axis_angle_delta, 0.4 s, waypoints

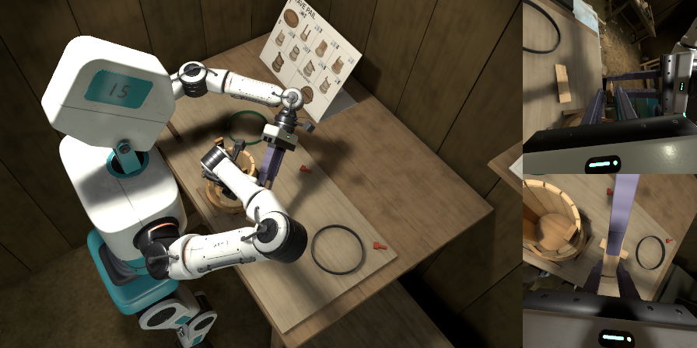R 343 -149 175, 36 -11 -93, 40 -88 26, 32. L 387 -121 198, -68 -48 -56, -61 -4 79, 30. Base. Camera 2 -705 1299, 30 47 -83, 84 -54 0

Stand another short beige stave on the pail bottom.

right position: 0.0 0.0 0.0; gripper: 0.0
left position: -0.2 -0.2 -0.3; rotation: -0.71 -0.02 0.71 0.1
base: 0.0 0.0 0.0
